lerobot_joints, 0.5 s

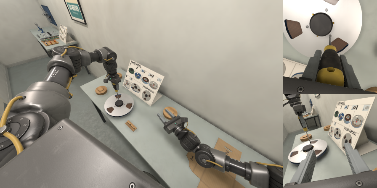R joints 54 21 -109 100 33 -16 -129, 498 97 213, 50 86 -8, 87 -50 0, 55. L joints 90 52 -108 65 -73 8 98, 554 536 191, 1 0 -100, 11 99 0, 33. Torso joints 882. Base. Head 30 46. Camera 120 40 759, 60 35 -72, 50 -87 0
{"right_j1.pos": 54.2, "right_j2.pos": 20.7, "right_j3.pos": -109.0, "right_j4.pos": 100.3, "right_j5.pos": 33.2, "right_j6.pos": -15.6, "right_j7.pos": -128.5, "right_grip.pos": 50, "left_j1.pos": 90.2, "left_j2.pos": 52.4, "left_j3.pos": -108.4, "left_j4.pos": 65.4, "left_j5.pos": -73.0, "left_j6.pos": 7.7, "left_j7.pos": 97.9, "left_grip.pos": 30, "t1.pos": 881.6, "forward.pos": 0.0, "left.pos": 0.0, "turn_left.pos": 0.0, "pan.pos": 29.9, "tilt.pos": 46.0}

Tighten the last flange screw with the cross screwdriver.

{"right_j1.pos": 54.7, "right_j2.pos": 21.0, "right_j3.pos": -108.8, "right_j4.pos": 101.5, "right_j5.pos": 32.8, "right_j6.pos": -16.5, "right_j7.pos": -128.6, "right_grip.pos": 50, "left_j1.pos": 91.0, "left_j2.pos": 52.4, "left_j3.pos": -109.3, "left_j4.pos": 65.3, "left_j5.pos": -73.2, "left_j6.pos": 8.5, "left_j7.pos": 125.6, "left_grip.pos": 0, "t1.pos": 874.2, "forward.pos": -0.1, "left.pos": 0.0, "turn_left.pos": 0.0, "pan.pos": 29.9, "tilt.pos": 46.1}
